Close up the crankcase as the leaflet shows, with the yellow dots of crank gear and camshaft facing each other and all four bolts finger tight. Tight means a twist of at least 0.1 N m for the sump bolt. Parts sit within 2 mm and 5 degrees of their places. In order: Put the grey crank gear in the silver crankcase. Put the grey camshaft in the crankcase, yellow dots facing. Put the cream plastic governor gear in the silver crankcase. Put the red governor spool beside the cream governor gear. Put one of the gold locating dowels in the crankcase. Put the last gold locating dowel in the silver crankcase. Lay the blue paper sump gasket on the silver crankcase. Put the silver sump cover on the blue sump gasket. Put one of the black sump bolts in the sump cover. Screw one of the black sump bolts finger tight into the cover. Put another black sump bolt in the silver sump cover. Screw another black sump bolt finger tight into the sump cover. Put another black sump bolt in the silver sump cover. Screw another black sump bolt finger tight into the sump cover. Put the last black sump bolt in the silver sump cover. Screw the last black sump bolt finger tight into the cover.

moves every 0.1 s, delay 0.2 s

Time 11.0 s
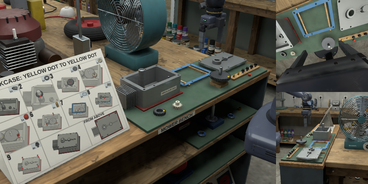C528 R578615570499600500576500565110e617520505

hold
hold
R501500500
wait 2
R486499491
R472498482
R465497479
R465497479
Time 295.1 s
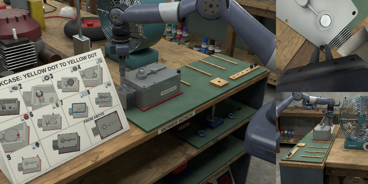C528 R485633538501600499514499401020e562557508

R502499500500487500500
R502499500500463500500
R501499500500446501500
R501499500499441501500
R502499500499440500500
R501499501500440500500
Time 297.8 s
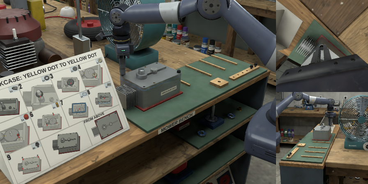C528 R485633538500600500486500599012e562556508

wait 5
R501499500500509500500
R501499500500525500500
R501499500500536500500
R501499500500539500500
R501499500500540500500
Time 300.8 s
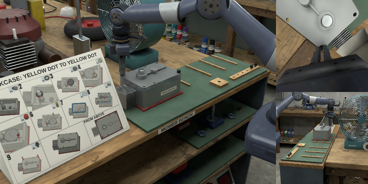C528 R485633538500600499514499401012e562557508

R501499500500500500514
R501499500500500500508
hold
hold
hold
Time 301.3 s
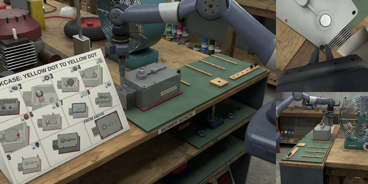C528 R485633538501600499514499401020e562557508

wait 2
R502499500500487500500
R502499500500463500500
R502499500500446501500
R501499500499441501500
R501499500499440500500
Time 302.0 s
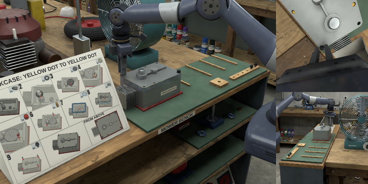C528 R485633538501600499557499418020e562556508

R502499501500440500500
R502499500500440500500
R502499500500441500500
R501500500499441500500
R501499500499441500500
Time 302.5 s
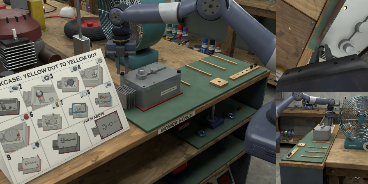C528 R485633538501600500599499516020e561557508

R502499500500441501500
R502499500500440501500
R501499500500440500500
R500499500500440500500
R501499500500454500500
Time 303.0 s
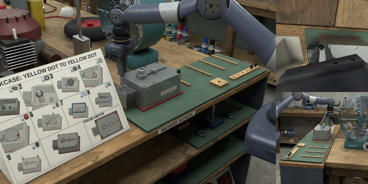C528 R485633538501600500528499596020e562557508

R502499501500478500500
R501499500500494500500
R501499500
hold
hold
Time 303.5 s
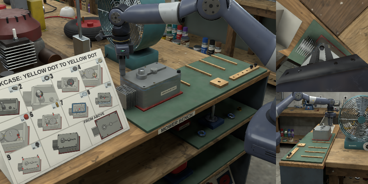C528 R485633538501600501486500599020e562557507

R501499500500500500495
hold
R502499500500500500495
hold
R502499500500500500496
hold
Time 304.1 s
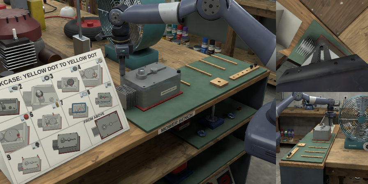C528 R485633538501600501486499599012e562557507

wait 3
R501499501
hold
hold
R501499500500503501500
R501499500500517500500
R501499501500531500500
R501499501500538500500
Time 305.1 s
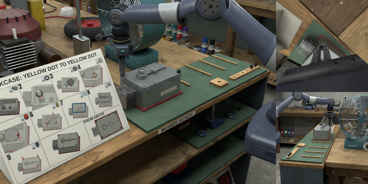C528 R485633538501600500491500600012e561557507

R502499500500540500500
R502499500500540500500
R502499500501540500500
R502499500501539500500
R502499500500539500500
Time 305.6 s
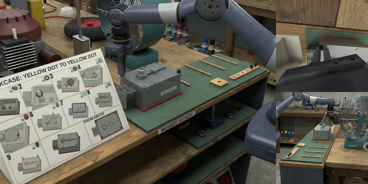C528 R485633538501600500559500581012e561557508

R502499500500540500500
R502499500500540500500
R501498500500540500500
R501498500500539500500
R501498500500540500500
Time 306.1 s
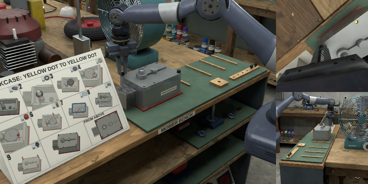C528 R485633538501600499598499519012e561557508

R501498500500540500500
R501498500500539500500
R501498500500539500500
R501498500501540500500
R501498500501540500500
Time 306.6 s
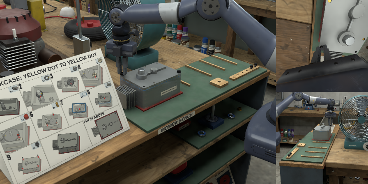C528 R485633538501600499585499448012e562557508

R501498500500540500500
R501498500500539500500
R501498500500537500500
R501498500500523500500
R501498500500508500500
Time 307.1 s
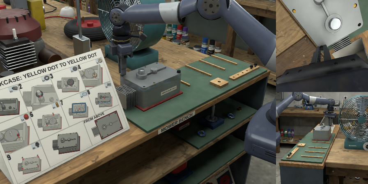C528 R485633538501600499527499404012e562556508

hold
hold
R501499500500500500514
R501499500500500500508
hold
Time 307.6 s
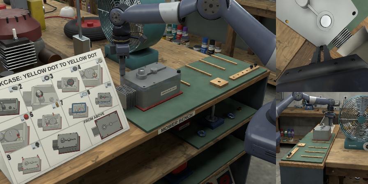C528 R485633538501600499514499401015e562556508

hold
hold
hold
R502499500500487500500
R502499500500463500500
R501499500500446501500
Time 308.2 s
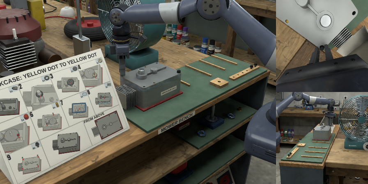C528 R485633538501600499521499402020e562557508

R501499500499441501500
R502499500499440500500
R502499500500441500500
R501499500500440500500
R501499500500441500500
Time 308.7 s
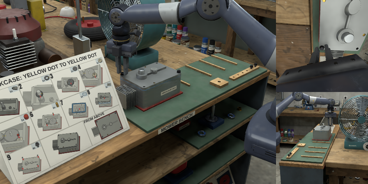C528 R485633538501600499596499472020e561557508

R501500500499441500500
R502499500499440500500
R502499500500440501500
R501499500500440501500
R501499500500440500500
